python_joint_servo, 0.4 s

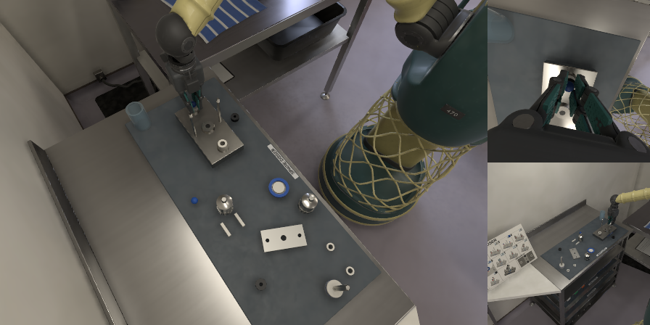R joints 156 37 -8 93 -35 -59 -75, 694 -600 82, 0 0 -100, -94 35 0, 15. Torso joints 524. Camera 995 -165 755, -34 -26 -90, -64 76 2
arm.servo_j([2.725, 0.646, -0.140, 1.619, -0.603, -1.033, -1.313])
arm.gripper.move(0.015)
torso.move(0.524)

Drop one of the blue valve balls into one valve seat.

arm.servo_j([2.725, 0.649, -0.139, 1.621, -0.606, -1.032, -1.319])
arm.gripper.move(0.032)
